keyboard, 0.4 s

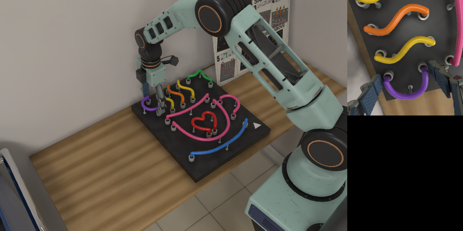R -76 868 841, 0 100 0, 59 1 -81, 89. Base. Camera 1695, 0 75 67, 100 0 0

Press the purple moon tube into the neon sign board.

> a1 r21 w1
